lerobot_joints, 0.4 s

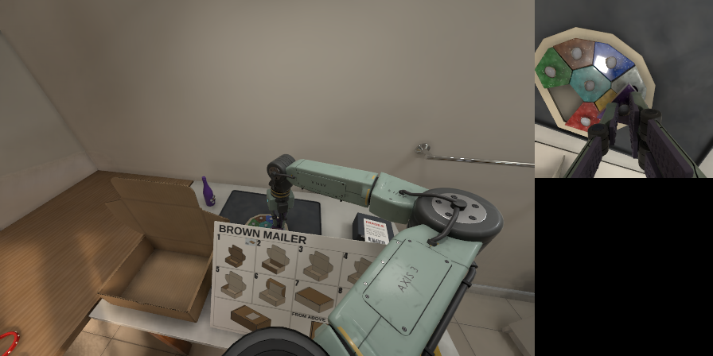R joints 54 104 -96 113 -79 79 40, 682 14 814, 0 1 -100, 29 -96 -1, 12. Torso joints 617. Base. Camera 242 9 1360, 79 9 -61, 11 -99 0
{"j1.pos": 54.4, "j2.pos": 104.2, "j3.pos": -95.9, "j4.pos": 112.8, "j5.pos": -78.7, "j6.pos": 79.1, "j7.pos": 39.8, "grip.pos": 10, "t1.pos": 616.7, "forward.pos": 0.0, "left.pos": 0.0, "turn_left.pos": 0.0}

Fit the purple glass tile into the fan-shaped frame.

{"j1.pos": 48.8, "j2.pos": 102.5, "j3.pos": -94.3, "j4.pos": 115.2, "j5.pos": -79.8, "j6.pos": 81.3, "j7.pos": 10.6, "grip.pos": 8, "t1.pos": 616.8, "forward.pos": -0.2, "left.pos": 0.0, "turn_left.pos": 0.0}
